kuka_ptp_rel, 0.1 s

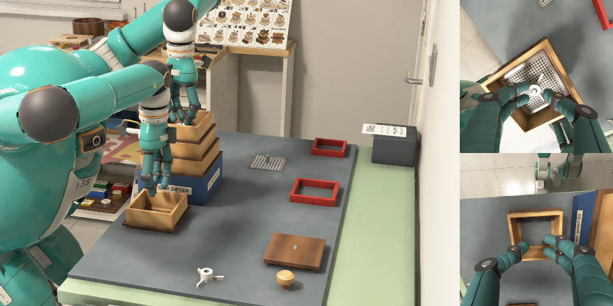R joints 127 77 -79 132 110 -86 -7, 371 -159 92, 0 0 -100, 1 100 0, 22, tips 0 -20 145, 12 19 147, -12 19 147. L joints 149 48 -85 106 -56 90 53, 378 4 190, 0 5 -100, 81 -58 -3, 21, tips 0 20 145, 12 -19 147, -12 -18 146. Torso joints 380. Base. Camera 832 -1354 688, -23 90 -38, 97 25 1

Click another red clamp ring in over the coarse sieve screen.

R: PTP_REL {A1 -0.16, A2 -0.05, A3 -0.09, A4 0.01, A5 -0.13, A6 0.10, A7 -0.01}
L: PTP_REL {A1 0.51, A2 -0.15, A3 0.03, A4 -2.60, A5 0.21, A6 1.64, A7 -2.09}
L: GRIP(21.7)
